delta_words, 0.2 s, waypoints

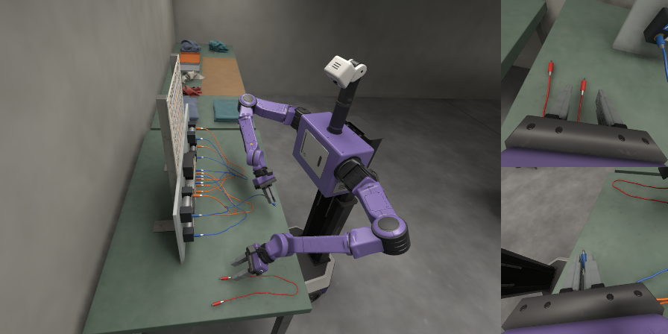R 171 857 810, 43 71 -56, -79 0 -61, 10. L 21 900 487, -74 66 -12, -16 0 99, 45. Base. Camera 954, 5 64 77, 100 -8 0

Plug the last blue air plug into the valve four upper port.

R left 15 up 11 away 9 tipaway 1 cw 6 tipleft 1 close 10 L near 1 B500500500
